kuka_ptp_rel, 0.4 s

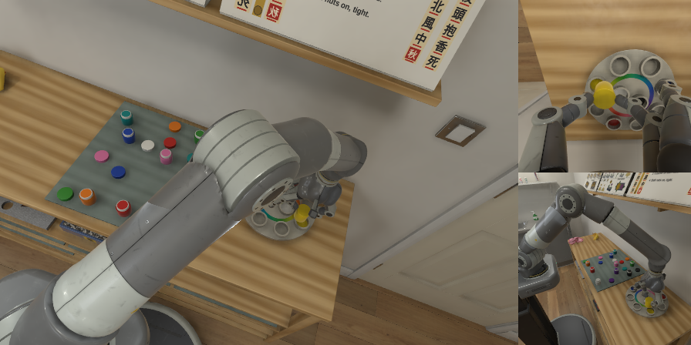R joints 36 45 3 85 -19 59 -133, 578 -355 115, -1 0 -100, 9 100 0, 36, tips 0 -31 176, 30 95 176, 0 28 178, -30 95 176. Torso joints 805. Base. Camera 85 -201 926, 57 1 -82, 29 -94 19

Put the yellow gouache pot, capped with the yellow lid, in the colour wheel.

PTP_REL {A1 0.94, A2 3.16, A3 0.01, A4 -2.32, A5 0.12, A6 -1.01, A7 -0.59}
GRIP(20.7)
